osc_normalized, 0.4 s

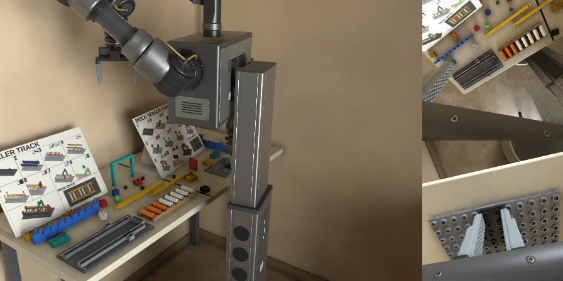R 73 -390 25, 0 1 -100, 22 98 1, 25. L 370 99 511, 0 0 -100, -87 -49 0, 110. Base. Camera -477 1355 855, 34 -87 -36, -93 -37 2

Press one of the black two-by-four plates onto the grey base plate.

[0.000, 0.000, -0.077, 0.000, 0.000, 0.000, 1.00, 0.000, 0.000, 0.000, 0.000, 0.000, 0.000, -1.00, 0.000, 0.000, 0.000]
